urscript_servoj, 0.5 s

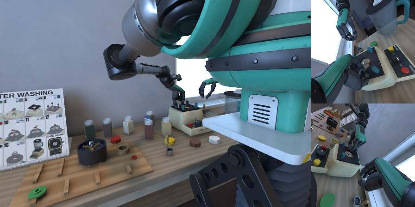R joints -61 139 14 78 -148 -45 -119, 539 -271 150, 12 24 -96, 42 87 26, 10, tips 15 35 124, 21 59 125, 4 60 125, -12 60 122, -27 62 109. L joints 73 18 -83 71 89 -51 -29, 521 -69 119, 0 0 -100, -24 97 0, 12, tips 16 -29 124, 15 -67 125, 7 -45 62, -10 -43 56, -22 -42 51. Torso joints 336. Base. Camera -214 372 343, 90 -36 -24, -38 -92 -3
servoj([-1.0601, 2.4324, 0.2406, 1.3535, -2.5802, -0.7909, -2.0823]) # right
rq_move(230) # right
set_thumb([0.015, 0.035, 0.124]) # right
set_index([0.021, 0.059, 0.125]) # right
set_middle([0.004, 0.060, 0.125]) # right
set_ring([-0.012, 0.060, 0.122]) # right
set_little([-0.027, 0.062, 0.109]) # right
servoj([1.2657, 0.3077, -1.4566, 1.2456, 1.5535, -0.8826, -0.5110]) # left
rq_move(223) # left
set_thumb([0.016, -0.029, 0.124]) # left
set_index([0.015, -0.067, 0.125]) # left
set_middle([0.007, -0.045, 0.062]) # left
set_ring([-0.010, -0.043, 0.056]) # left
set_little([-0.022, -0.042, 0.051]) # left
set_torso([0.336])
set_base([0.000, 0.000, 0.0000])

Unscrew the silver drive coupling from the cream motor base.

rq_move(229) # right
set_middle([0.004, 0.059, 0.125]) # right
set_little([-0.027, 0.061, 0.109]) # right
rq_move(213) # left
set_thumb([0.016, -0.027, 0.124]) # left
set_index([0.015, -0.069, 0.125]) # left
set_middle([0.007, -0.044, 0.063]) # left
set_ring([-0.011, -0.043, 0.056]) # left
set_little([-0.021, -0.041, 0.052]) # left
